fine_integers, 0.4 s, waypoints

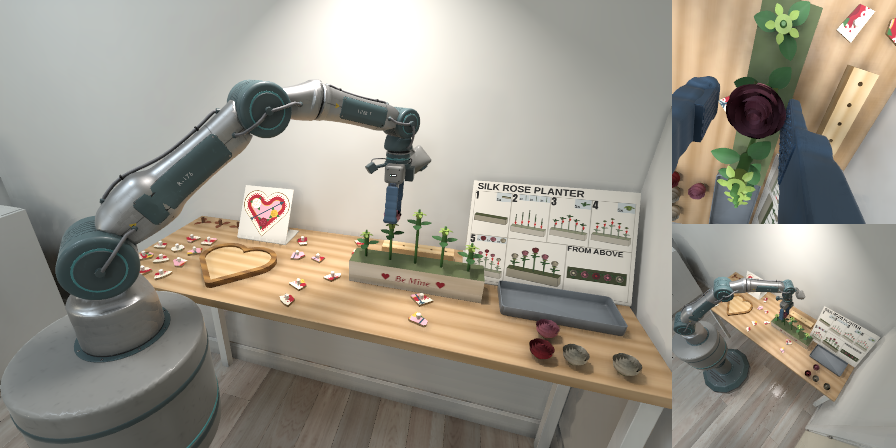R 538 -482 207, -4 1 -100, 100 -5 -4, 57. Base. Camera -399 -583 600, 87 25 -41, 27 -96 -2
53827,-48232,20711,-22585,-21430,345,5671,0,0,0

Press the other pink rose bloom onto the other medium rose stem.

51890,-48426,26453,-21824,-22210,374,5671,4,21,2
